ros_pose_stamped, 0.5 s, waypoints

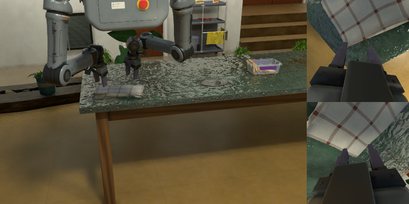R 473 -85 97, 26 6 -96, 78 58 25, 52. L 398 105 100, 35 -8 -93, -77 -59 -24, 52. Base. Camera -1303 193 679, 90 -21 -39, -23 -97 -3
right_pose: {position: {x: 0.4734, y: -0.0846, z: 0.0972}, orientation: {x: 0.449, y: 0.883, z: 0.086, w: 0.104}}
right_gripper: {position: 0.0516}
left_pose: {position: {x: 0.3979, y: 0.1046, z: 0.1004}, orientation: {x: -0.874, y: 0.451, z: -0.175, w: 0.047}}
left_gripper: {position: 0.0524}
base: {forward: 0.0000, left: 0.0000, turn_left: 0.000}

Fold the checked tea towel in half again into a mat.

right_pose: {position: {x: 0.5386, y: -0.0399, z: 0.0886}, orientation: {x: 0.207, y: 0.978, z: 0.013, w: -0.002}}
left_pose: {position: {x: 0.3989, y: 0.0294, z: 0.0895}, orientation: {x: -0.975, y: 0.207, z: -0.078, w: -0.004}}
base: {forward: 0.0001, left: 0.0000, turn_left: 0.000}
